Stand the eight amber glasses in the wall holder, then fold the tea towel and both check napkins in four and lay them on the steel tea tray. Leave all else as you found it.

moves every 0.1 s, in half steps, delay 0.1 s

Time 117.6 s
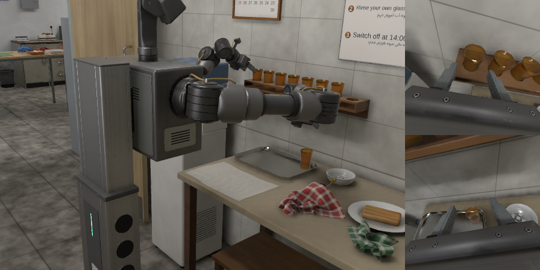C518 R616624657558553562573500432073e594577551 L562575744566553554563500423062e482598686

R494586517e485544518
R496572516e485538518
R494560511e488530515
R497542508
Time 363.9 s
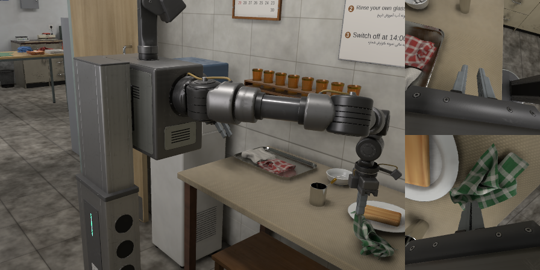C518 R627648528500600500496500400001e591560484 L530631649546569444423500437021e442582712

R493402489500476500500e488438484 L500500500498500498500
R492400487498476500500e487442488 L500500498
R494398487498474500500e485438490 L502500498498500498500
R493398489500474502500e482426496
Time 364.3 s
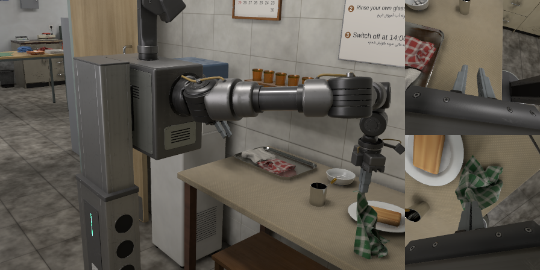C518 R626627525500600500514500401001e588547480 L531631649547568443422501437021e441582712

R491398493500474502500e480416501 L500502498498498500500
R488400496498472500500e475412505 L500500498496498499500
R483418504498470500500e477426507 L500500498496500497500
R483440510498468500500e483446510 L502500498
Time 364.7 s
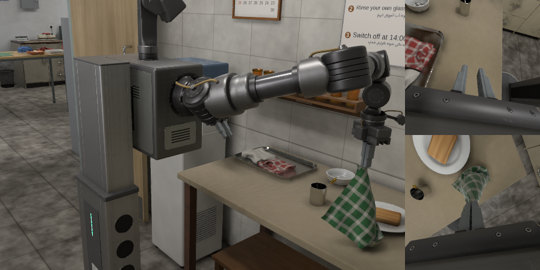C518 R623608525500600500533500406001e583531480 L531632648547567442423500436021e440583712

R482458514500464502500e489462511 L503500496498500498500
R484468516500462502500e491470509 L503500496496500497500
R483474518500464500500e493476509 L502502498496500497500
R481474520500464500500 L502502498498500498500
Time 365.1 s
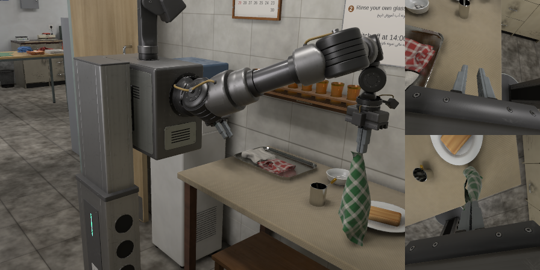C518 R620600528500600499556500417001e581524482 L531632648548565441423500436021e440585712

R479474521500464500500 L500500498498500498500
R477476523500464500500 L501500496496500497500
R476478525500464500500 L503500496496500497500
R476478525500464502500 L503502496497500496500
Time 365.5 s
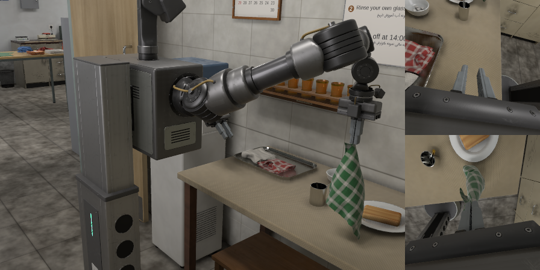C518 R615595533500600499576499435001e580521484 L532632647549563440423500436021e439586712

R478478525500464500500 L502500498497500496500
R476480525500464500500 L500502498496500497500
R476482525500464500500e492476513 L501500496496500497500
R476484527500462500500 L503502496496500497500
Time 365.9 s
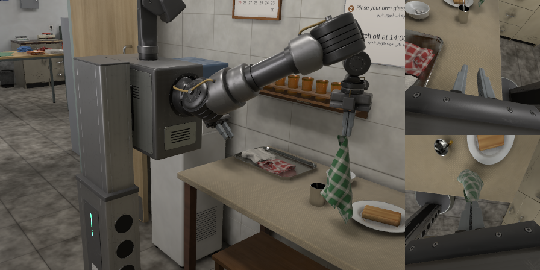C518 R611591537500600499589499454001e580518486 L532632647551560438423500437021e438587712

R476484527500462500500 L503502496497500496500
R476486529500464502500 L503502496497500496500
R476490529500464502500 L503500496494500497500
R474492529502464500500 L503500496494500497500
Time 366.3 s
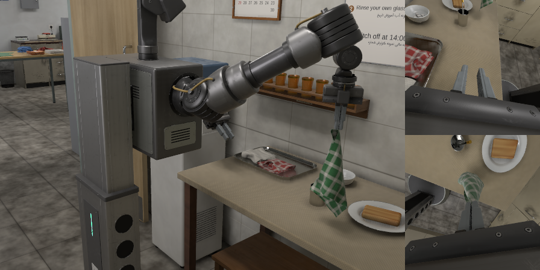C518 R606588543500600499598499479001e578514489 L533632646552557437423500437021e438589711

R476494529502464500500 L503502496497500496500
R476494529500464500500 L503500496497500496500
R474498531500464500500 L503500496494498497500
R473498533500464500500e495484522 L501502496494498497500
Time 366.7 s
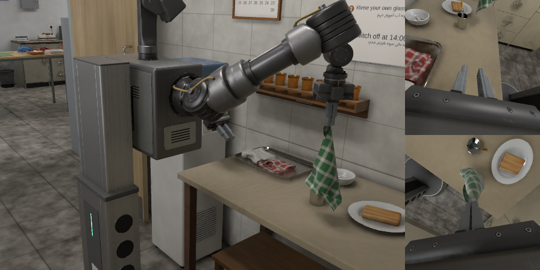C518 R600587550501600499600499509001e578511493 L533633645554553435423500436021e437591711

R473498533500464500500e495482524 L501502496497500496500
R473498533500464500500 L503500496497500496500
R473500533502464500500 L503500496495500495500
R476502531502464500500 L503500496
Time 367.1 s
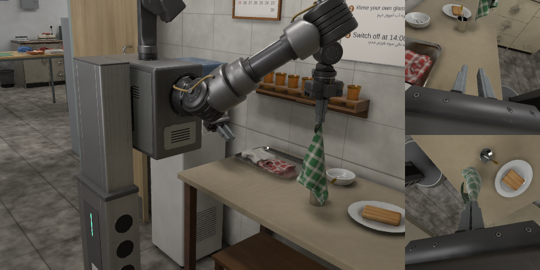C518 R595587557501600500594499534001e578508498 L533633644555549433423500436021e435594710

R476500531500462500500 L503500496496500497500
R473498533500464500500 L503500496496500497500
R473498533500464500500 L502502498497500496500
R473500533500464500500e496486528 L502500498497500496500
